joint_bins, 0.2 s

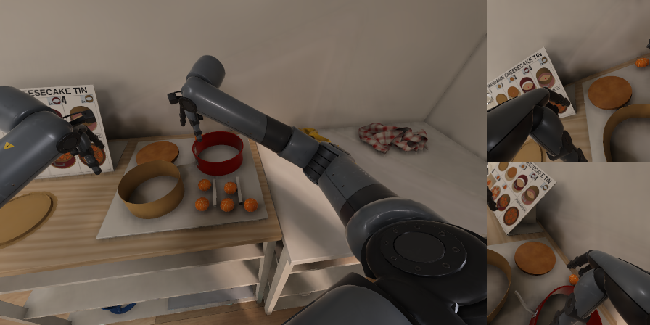R joints 54 42 -34 96 46 -84 42, 684 -145 161, -2 8 -100, 100 9 -1, 68, tips 17 -11 123, 29 104 124, 6 44 75, -13 40 67. L joints 59 48 -44 99 48 -82 57, 676 133 160, -1 -8 -100, -100 -3 1, 68, tips 17 11 123, 29 -104 124, 6 -44 75, -13 -40 67. Torso joints 637. Base. Head -28 43. Camera 123 -39 518, 65 -34 -68, -47 -88 0

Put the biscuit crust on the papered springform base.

148 109 120 81 128 146 119 182 128 128 128 128 128 128 128 128 128 128 128 128 145 103 119 85 121 139 129 181 128 128 128 128 128 128 128 128 128 128 128 128 128 128 128 128 128 128
